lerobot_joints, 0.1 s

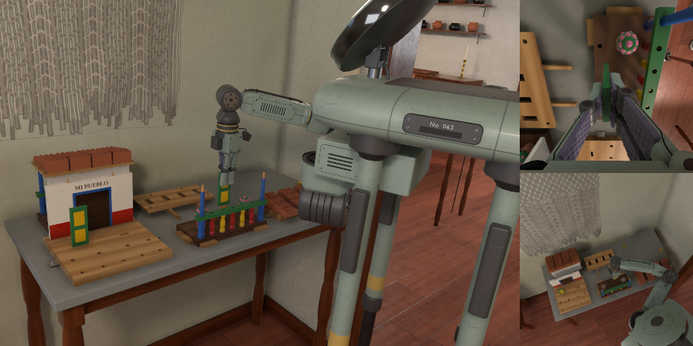R joints 80 104 -69 120 113 -101 -26, 591 -117 125, 0 0 -100, -94 34 0, 7. Torso joints 553. Base. Camera -108 941 590, 45 -83 -33, -86 -50 7
{"j1.pos": 80.4, "j2.pos": 103.8, "j3.pos": -68.7, "j4.pos": 119.6, "j5.pos": 112.8, "j6.pos": -101.1, "j7.pos": -26.2, "grip.pos": 6, "t1.pos": 552.8, "forward.pos": 0.0, "left.pos": 0.0, "turn_left.pos": 0.0}

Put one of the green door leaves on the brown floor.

{"j1.pos": 80.5, "j2.pos": 102.9, "j3.pos": -69.7, "j4.pos": 120.4, "j5.pos": 111.7, "j6.pos": -100.5, "j7.pos": -25.9, "grip.pos": 0, "t1.pos": 552.8, "forward.pos": 0.0, "left.pos": 0.0, "turn_left.pos": 0.0}
